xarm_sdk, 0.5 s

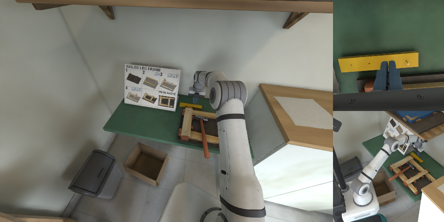R 697 334 881, 10 3 -99, 28 -96 0, 2. Base. Head 29 47. Camera -7 189 1508, 60 33 -73, 49 -87 0
arm.set_servo_cartesian([696.7, 334.3, 880.6, -179.9, -6.0, 16.4])
arm.set_gripper_position(15)
base.move(0.0, 0.0, 0.0)
head.move(29.0, 47.0)

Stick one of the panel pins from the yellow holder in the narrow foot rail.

arm.set_servo_cartesian([662.0, 287.9, 927.1, -180.0, -5.6, 16.0])
arm.set_gripper_position(22)
head.move(29.2, 47.0)
